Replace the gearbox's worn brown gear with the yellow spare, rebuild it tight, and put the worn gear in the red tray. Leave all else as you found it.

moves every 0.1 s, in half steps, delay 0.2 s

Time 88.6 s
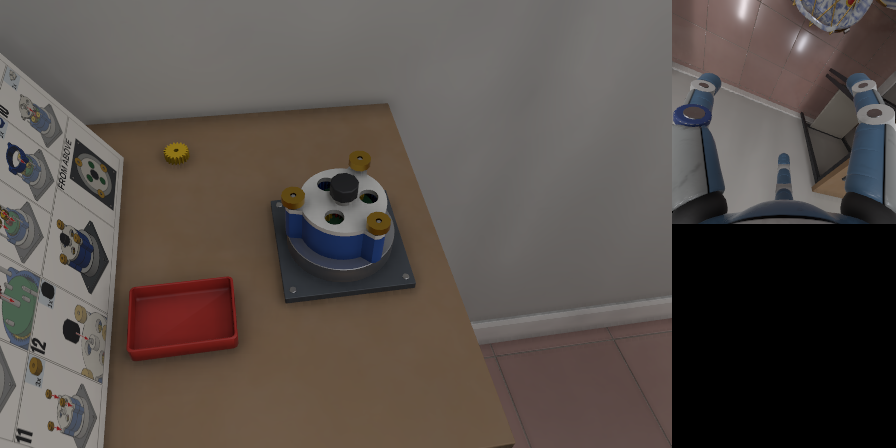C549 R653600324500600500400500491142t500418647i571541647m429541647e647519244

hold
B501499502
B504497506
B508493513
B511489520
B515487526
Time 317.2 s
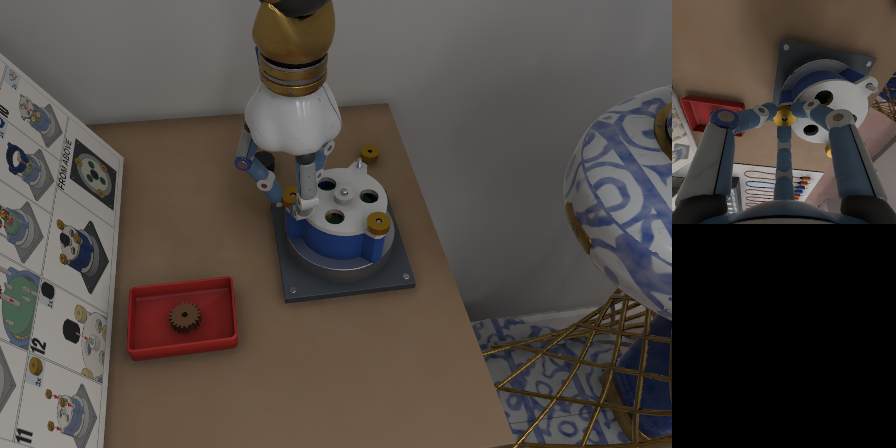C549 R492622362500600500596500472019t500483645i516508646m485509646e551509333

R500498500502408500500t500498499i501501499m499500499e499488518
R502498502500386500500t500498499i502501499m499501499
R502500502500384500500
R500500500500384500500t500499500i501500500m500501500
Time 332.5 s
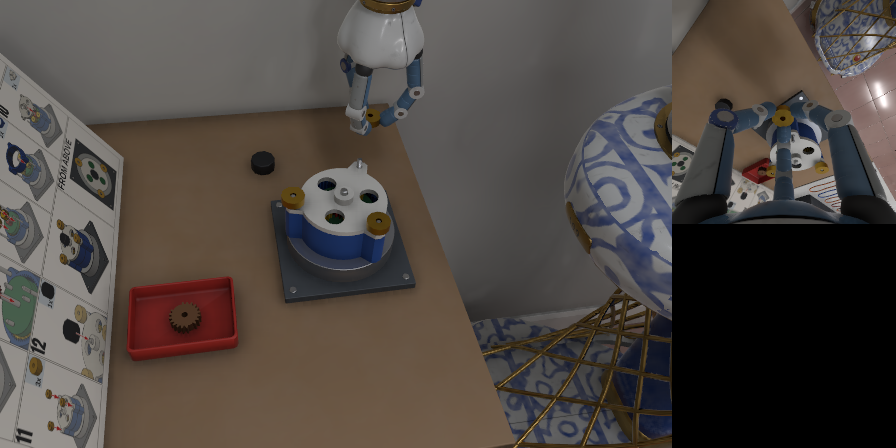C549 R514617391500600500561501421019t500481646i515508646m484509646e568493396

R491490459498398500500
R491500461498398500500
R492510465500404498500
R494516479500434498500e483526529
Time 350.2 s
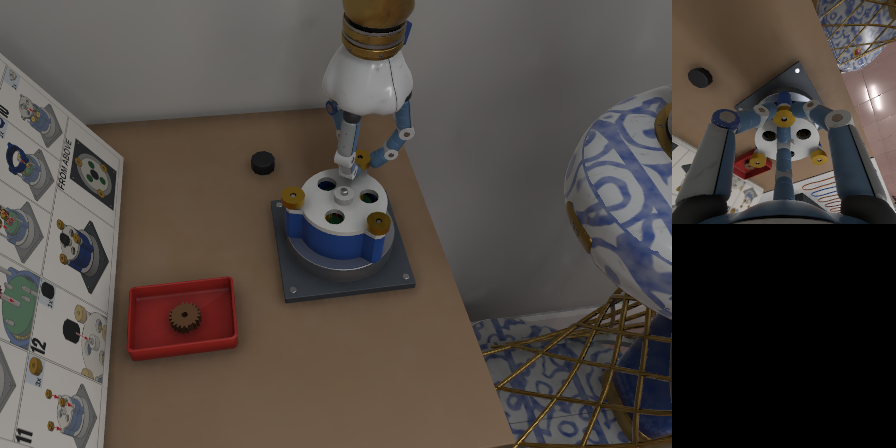C549 R511621377500600500549500413019t500483646i515508646m485508646e561495391

R500498500500614500500
R500498500500614500500
R500496500500616500500
R500496500500616502500
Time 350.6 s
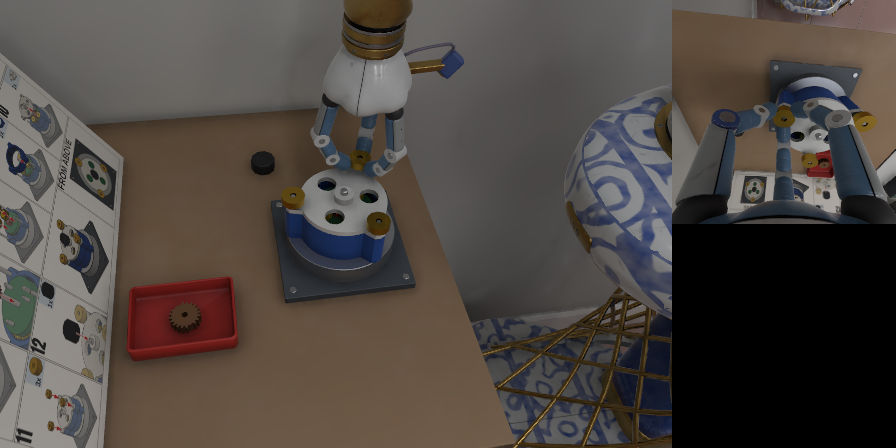C549 R511621377500600500463500407019t500483646i515508646m485508646e560493383

R500498500500614502500
R500498500500614500500
R500496500500614500500
R500496500500616500500
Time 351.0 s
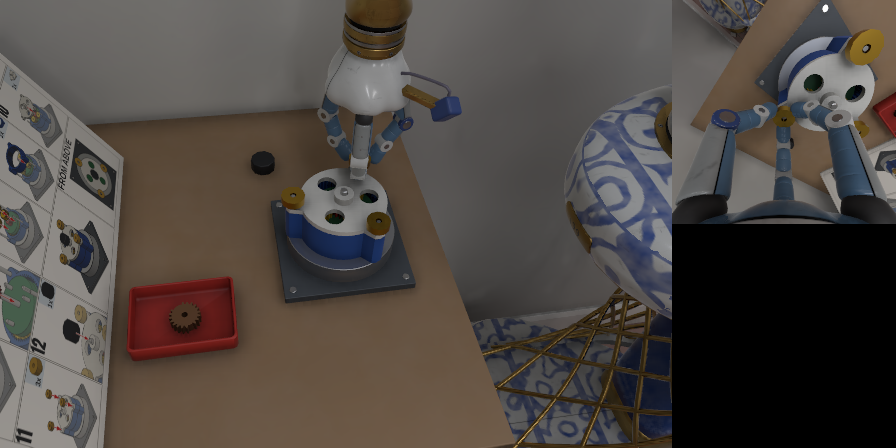C549 R511621377500600500404500471019t500483646i515508646m484508646e560492376

R500498500500614502500
R500498500500614502500
R500496500500614500500
R498498500500616500500
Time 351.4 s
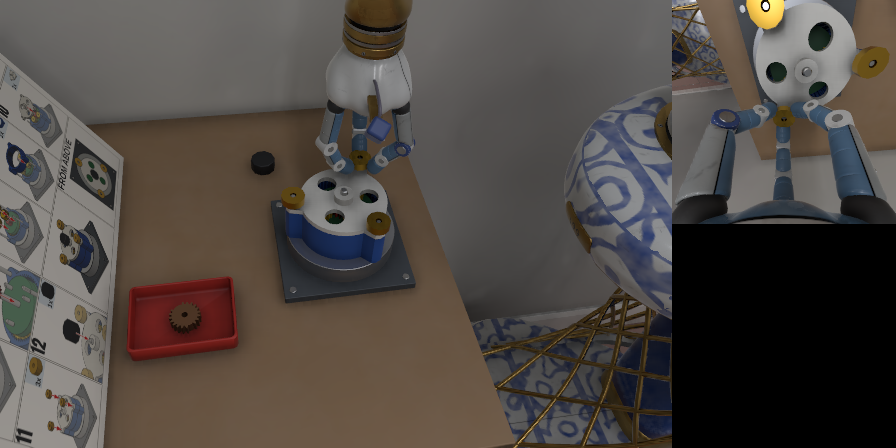C549 R511622377500600500411500546019t500483646i515508646m484508646e559493368

R500498500500614500500
R500496500500616500500
R500498500500614500500
R500498500500614500500
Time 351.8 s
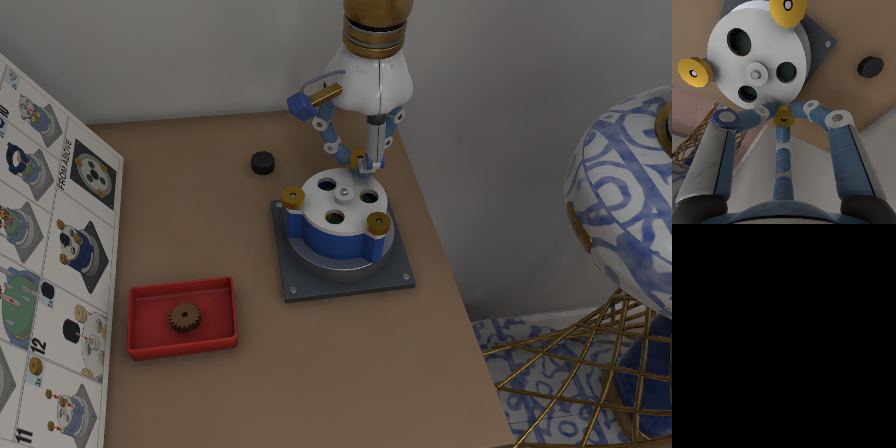C549 R511622378500600500491500600019t500483646i515509646m484508646e558494361

R500498500500614500500
R500498500500614500500
R500498500500614500500
R500496500500614500500
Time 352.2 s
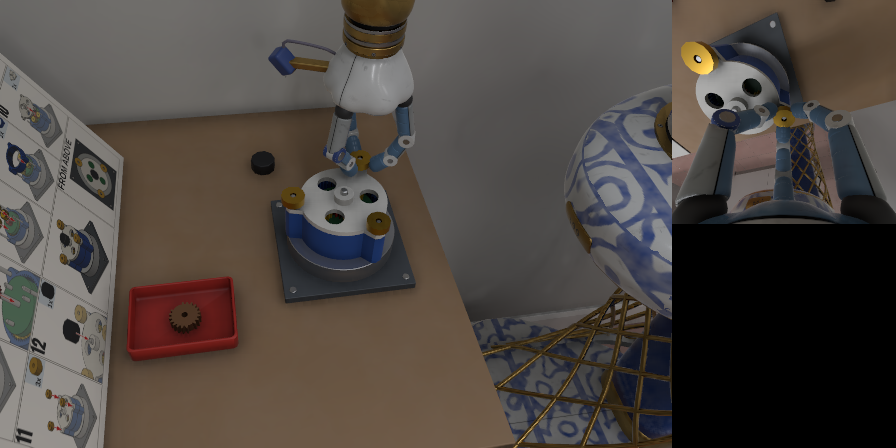C549 R511622378500600500564500577019t500483646i515509646m484508646e557495353

R500498500500616498500
R500498500500616498500
R500496500502606500500t500511494i484491491m514493492
R500498500502570500500t500504499i494497498m505497498
